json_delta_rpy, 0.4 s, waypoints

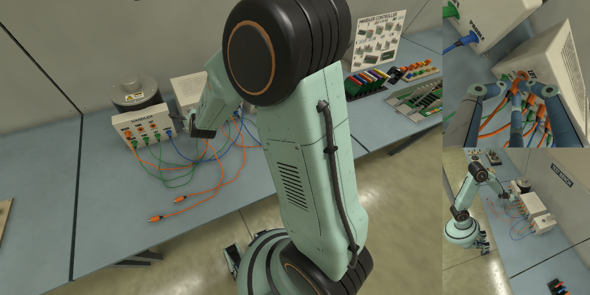R 575 98 126, 78 -2 -63, 29 -88 39, 14, tips 0 -17 146, 10 6 144, -14 8 146. Base. Head -22 55. Camera 39 183 669, 53 -22 -82, -38 -93 0

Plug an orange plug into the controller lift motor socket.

{"arm": {"position": {"x": 2.7, "y": 0.3, "z": 1.1}, "grip": 0.00, "thumb": {"thumb_x": 0.0, "thumb_y": 3.4, "thumb_z": -1.5}, "index": {"index_x": 0.3, "index_y": 0.1, "index_z": 0.1}, "middle": {"middle_x": 3.2, "middle_y": -4.2, "middle_z": -2.1}}, "base": {"forward": 0.3, "left": -0.1, "turn_left": 0.0}}
